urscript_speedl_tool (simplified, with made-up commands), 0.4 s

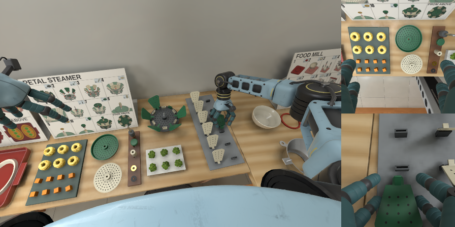R 264 600 329, 10 85 -51, -98 0 -19, 48, tips 18 -32 131, 19 32 131, -19 32 131, -19 -32 131. L -366 315 192, 0 100 0, 99 0 15, 112, tips 19 66 131, 19 -66 131, -19 -66 131, -19 66 131. Base. Head -9 57. Camera 637, 0 84 54, 100 0 0

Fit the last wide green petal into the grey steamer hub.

right: speedl(in_tool([0.005, 0.001, -0.008, 0.00, 0.00, 0.00]), a=5)
right: rq_move(149)
right: set_thumb([0.000, 0.000, 0.000])
right: set_index([0.000, -0.003, 0.000])
right: set_middle([0.000, 0.000, 0.000])
right: set_ring([0.000, 0.000, 0.000])
left: speedl(in_tool([0.000, 0.000, 0.000, 0.00, 0.00, 0.00]), a=5)
left: rq_move(0)
left: set_thumb([0.000, 0.000, 0.000])
left: set_index([0.000, 0.000, 0.000])
left: set_middle([0.000, 0.000, 0.000])
left: set_ring([0.000, 0.000, 0.000])
set_base([0.000, 0.000, 0.000])
set_head([0.00, 0.00])
